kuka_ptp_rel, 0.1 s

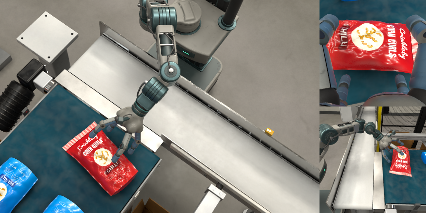R joints 39 -80 41 61 45 34 146, 765 129 94, 73 -13 -67, -59 -61 -52, 149, tips 0 -85 159, 83 0 159, 0 83 159, -83 0 159. Torso joints 505. Camera 1104 413 1488, -37 -15 -92, -58 81 10

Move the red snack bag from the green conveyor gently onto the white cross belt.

PTP_REL {A1 0.02, A2 0.42, A3 1.21, A4 -0.09, A5 -0.86, A6 -0.89, A7 0.81}
GRIP(138.3)
SET_thumb({thumb_x 0.0, thumb_y 2.1, thumb_z 0.7})
